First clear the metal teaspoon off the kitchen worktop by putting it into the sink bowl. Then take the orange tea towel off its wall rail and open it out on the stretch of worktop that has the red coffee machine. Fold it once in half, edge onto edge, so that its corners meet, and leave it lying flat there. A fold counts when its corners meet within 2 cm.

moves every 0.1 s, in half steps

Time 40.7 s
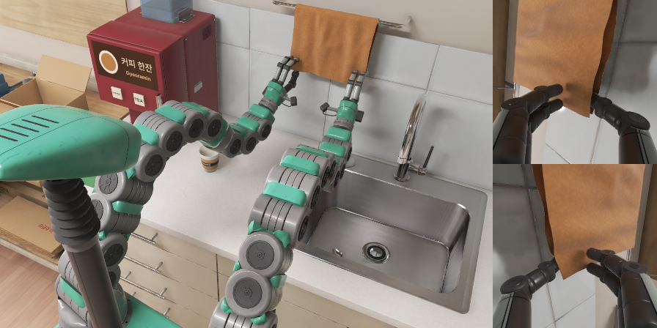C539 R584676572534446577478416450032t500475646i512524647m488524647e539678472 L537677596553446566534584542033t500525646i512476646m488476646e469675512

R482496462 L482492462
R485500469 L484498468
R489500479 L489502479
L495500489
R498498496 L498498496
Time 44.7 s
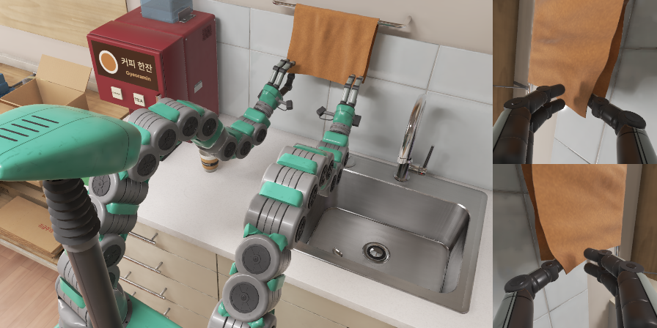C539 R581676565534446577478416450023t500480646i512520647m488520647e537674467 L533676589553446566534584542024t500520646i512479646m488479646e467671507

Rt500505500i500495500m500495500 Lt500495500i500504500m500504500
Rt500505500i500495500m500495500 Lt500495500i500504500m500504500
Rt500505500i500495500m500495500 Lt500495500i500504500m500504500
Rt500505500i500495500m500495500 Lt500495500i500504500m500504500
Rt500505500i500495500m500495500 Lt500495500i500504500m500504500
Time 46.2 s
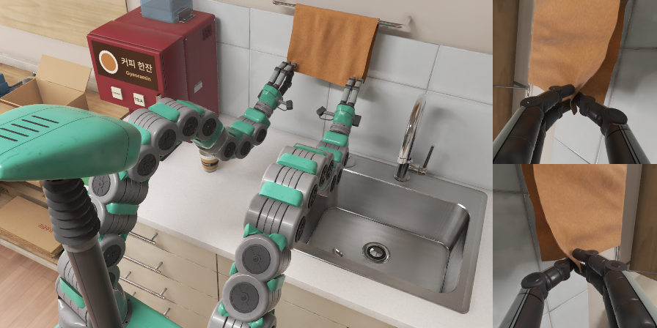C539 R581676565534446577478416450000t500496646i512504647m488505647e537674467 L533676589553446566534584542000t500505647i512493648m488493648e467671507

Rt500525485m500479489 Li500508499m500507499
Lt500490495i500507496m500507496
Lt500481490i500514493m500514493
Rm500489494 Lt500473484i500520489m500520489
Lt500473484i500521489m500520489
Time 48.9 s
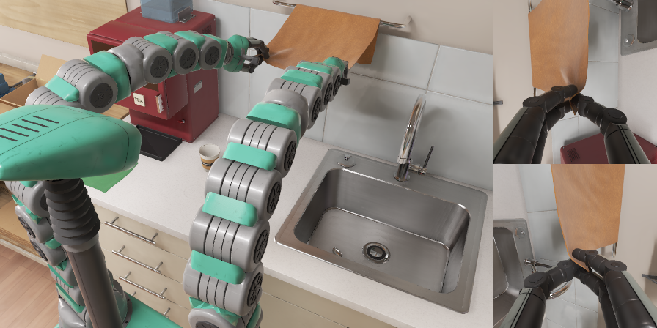C539 R557643518536542583518409539000t500501644i512504647m488496643e506614404 L508643543561543567475590465000t500502645i512496647m488496647e423614450

R450472428468498518500 L448474429462492514500
R445484428467498519500 L445480426464494513500
R440486430470498517500 L439486428466494512500
R433494429473498518500 L435490428469494513500
R427496431477498516500 L429498430473494514500
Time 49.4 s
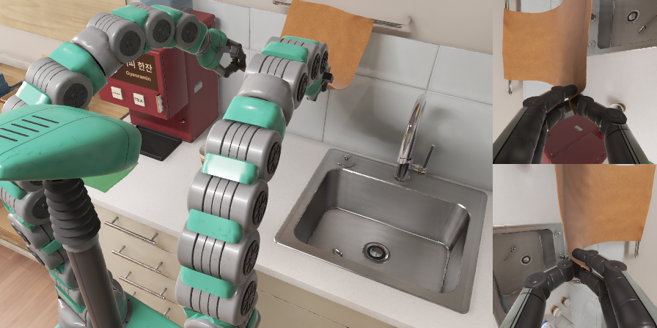C539 R540640498527566570530425560000t500501644i512504647m488496643e499607393 L491640522551567554469573440000t500501645i512496647m488496647e416607439

R424500432479496518500 L425502432479496513500
R423504435483494516500 L423504435484496513500
R421508436485494515500 L421506436487496514500
R421510438484496513500 L421508438488496514500
R421510436482496514500 L421508436488496512500
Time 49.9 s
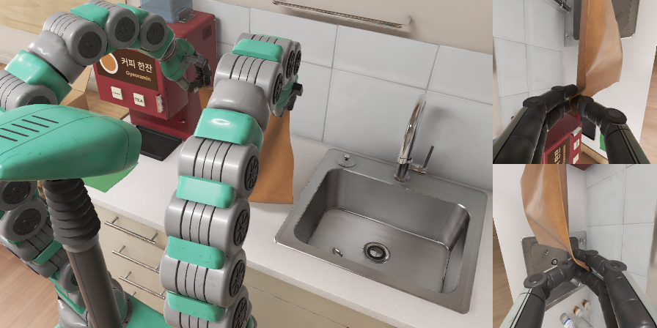C539 R520642480516578561535438570000t500501644i512504647m488496643e491605380 L470642504542577548464562431000t500501645i512496647m488496647e404606425

R420510438485494515500 L421506438486496513500
R418510439485494515500 L420510438486496513500
R420512440485494515500 L420510438487494514500
R420514440484496513500 L420512438487494514500
R430526447484496513500 L432524448486496513500
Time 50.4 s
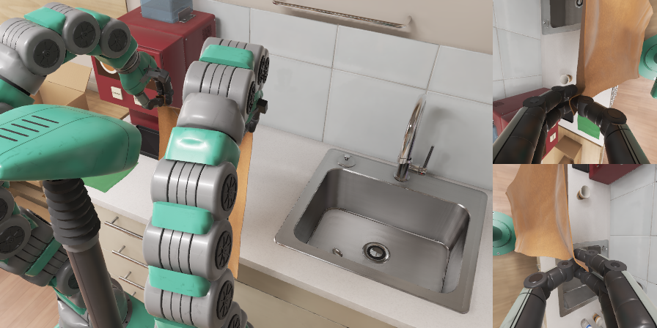C539 R498645462504586551539452579000t500501644i512504647m488496643e483605369 L449645487531586540461550423000t500501645i512496647m488496647e393607412

R447542462485498511500 L449540463488498512500
R471556482486500508500 L471556482488498512500
R490562502486500504500 L491564499489498509500
R511558526490500502500 L510558524492498506500
R528544556496502500500 L528544556497498503500
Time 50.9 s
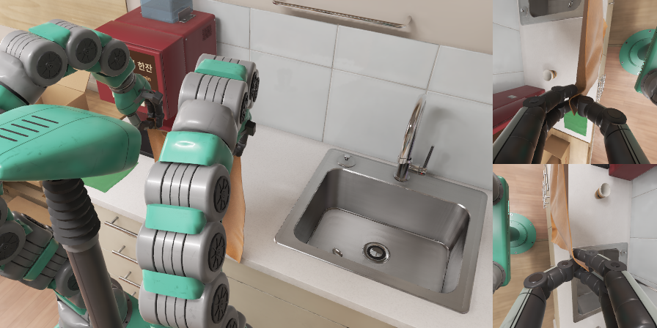C539 R494659462500591541541462583000t500501643i512504647m488496643e481607370 L445659486525591533460541418000t500501645i512496647m488496647e391610411

R539528577500502496500 L542528578503500501500
R543518586504502494500 L546516587504500500500
R545516590504502494500 L546516589506500500500
R547524591505502496500 L545524592
R546534589505502496500 L545536590
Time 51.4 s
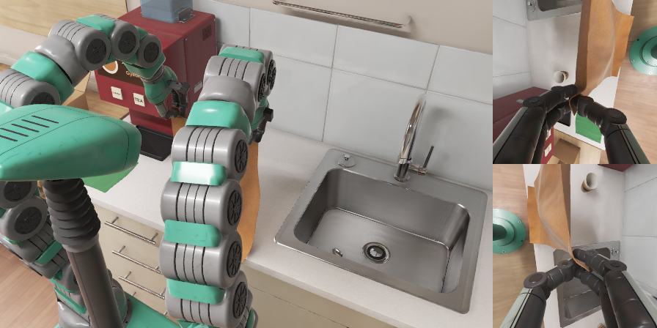C539 R505665484504591542541460582000t500501643i512504647m488496643e487608391 L456665509524591535459542419000t500501645i512496647m488496647e403608430

R544546588 L544548588504498498500
R543554586505502496500 L542556584
R541562582 L541564581
R540566579503500497500 L542566580504500498500
R540566579503500497500 L542570578
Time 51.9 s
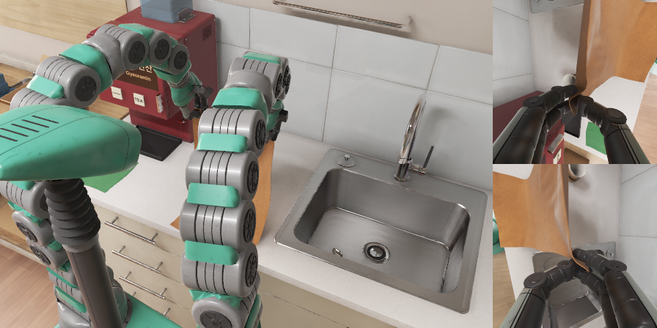C539 R516681506507590542540459582000t500501643i512504647m488496643e494614413 L467681530523590536460543419000t500501645i512496647m488496647e415611450

R540570579501502497500 L540570579503500501500
R539570577501502497500 L536570576501500502500
R538572575497502499500 L539572577498500501500
R538572575496502500500 L538574575498500501500
R538574575496500500500 L538576573497500503500
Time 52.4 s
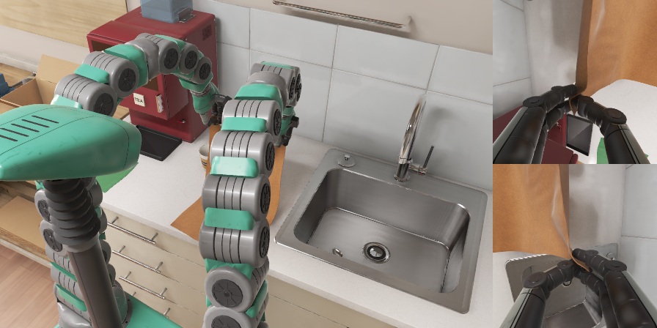C539 R526700526508592538541462583000t500501643i512504647m488496643e503624436 L477700550521592533459539418000t500501645i512496647m488496647e428619473

R539576572496500500500 L536574574497500503500
R538578575496502500500 L536576576496500502500
R538576573497502499500 L538576573496498502500
R535580568496502500500 L535580568497498503500
R531574563496500500500 L532578560499500503500
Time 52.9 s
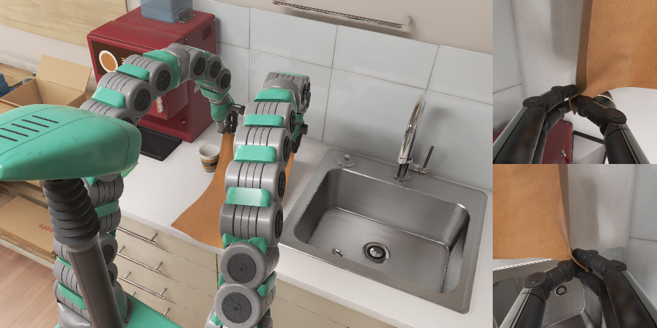C539 R535721544508594532542468585000t500501643i512504647m488496643e512639460 L486721568516595528458533415000t500501645i512496647m488496647e442632496

R529574557497500499500 L529572557498500501500
R526576552498500501500 L527574554496500502500
R526572550498500501500 L526574550496500502500
R525576548496500500500 L525576548498500501500
R523570544496502500500 L521568545498500501500
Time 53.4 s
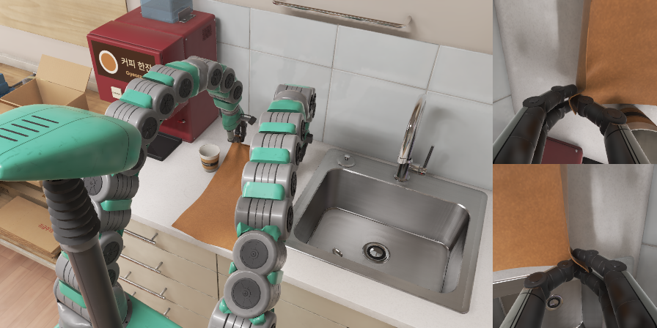C539 R542740557507596527542472586000t500501643i512504647m488496643e520656477 L492740581515596524457528414000t500501645i512495647m488496647e451647513

R517562536496502502500 L517562536497500503500
R514550529498500501500 L514548529
R511542521498500501500 L512540523498500501500
R508532514498500501500 L509532516498500501500
R504524509 L507524510
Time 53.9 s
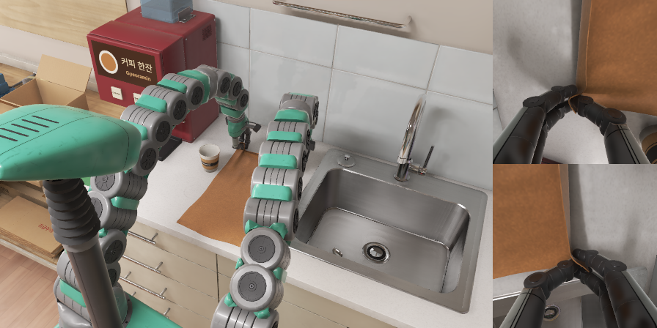C539 R545752563506597524543476587000t500501643i512504647m488496643e525669486 L496752587512597521457524413000t500501645i512495647m488496647e457658522

R502516506 L502514506500500500500
R502506504500500500500
L500502500
hold
hold
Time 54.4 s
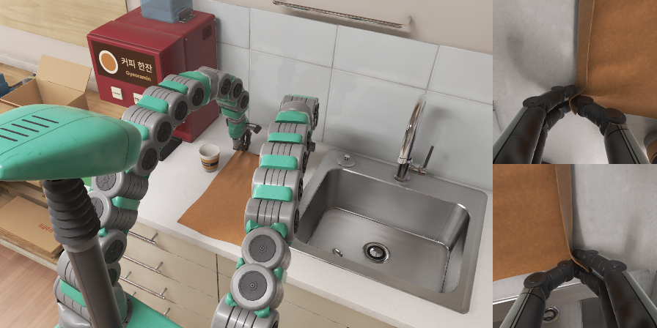C539 R545753563506597524543476587000t500501643i512504647m488496643e526671487 L496753588513597521457524413000t500501645i512496647m488496647e457660523

R501498502t500518489i500481490m500491494 L502500504t500479487i500518490m500518490
R502498506t500504496i500493495m500503499 L503498507t500493494i500506495m500506495
R503498507t500486501i500515500m500519503 L503498507t500516500i500485500m500485500
R503498507t500467502i500521499m500533503 L503498507t500531501i500478500m500479500
R503498507t500465503i500529500m500530504 L503498507t500533502i500476501m500471501
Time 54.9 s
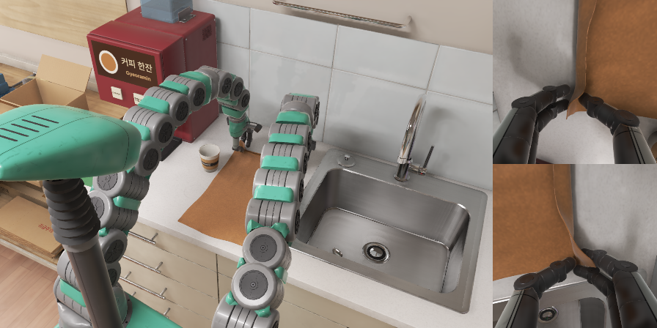C539 R546753565506597524543476587015t500484645i512518646m488513645e526672488 L496753589512597521457524413022t500520645i512481647m488482647e458661524

R505500507t500472503i500522500 L506498508t500522500i500480500
R505500507i500511500m500513501 L506498508t500509500i500489500m500489500
R503498507t500497500 L503498507t500502500
R501494508t500499500 L502494504
R502486506 L501488502
